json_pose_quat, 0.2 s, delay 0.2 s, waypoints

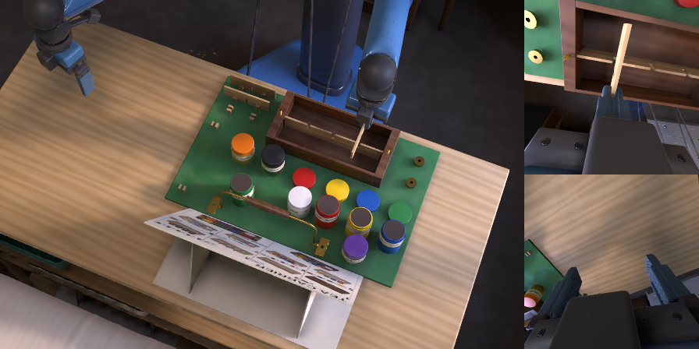R 602 -302 234, 0 0 -100, -20 -98 0, 94. L 332 283 109, -7 -1 -100, 9 -100 1, 3. Base. Camera 1191 489 1614, -38 -21 -90, -48 88 0
{"right": {"position": [0.602, -0.302, 0.234], "rotation": [0.002, 0.995, -0.103, 0.001], "gripper": 0.094}, "left": {"position": [0.332, 0.283, 0.109], "rotation": [0.006, 0.998, 0.047, -0.037], "gripper": 0.003}, "base": [0.000, 0.000, 0.000]}

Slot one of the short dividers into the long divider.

{"right": {"position": [0.602, -0.302, 0.233]}, "left": {"position": [0.331, 0.283, 0.108], "rotation": [0.004, 0.998, 0.047, -0.037], "gripper": 0.000}, "base": [0.000, 0.000, 0.001]}
